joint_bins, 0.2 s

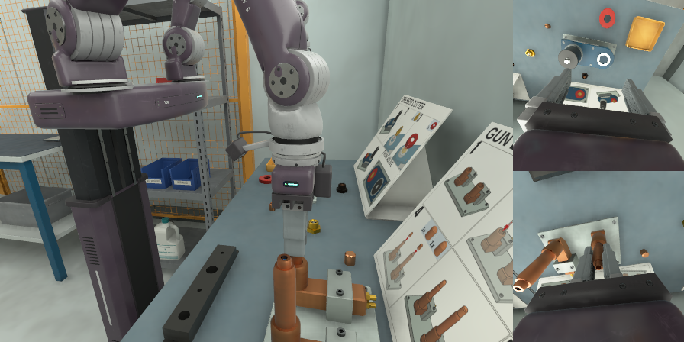R joints 18 52 15 88 0 26 -18, 470 -324 120, -1 0 -100, 0 100 0, 20. L joints 4 15 22 108 0 35 -4, 412 209 282, 1 0 -100, 0 100 0, 94. Torso joints 883. Base. Camera 516 -682 350, -25 91 -32, 97 25 -5

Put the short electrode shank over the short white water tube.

128 133 129 125 129 126 127 94 128 128 128 128 128 128 128 255 128 128 128 128
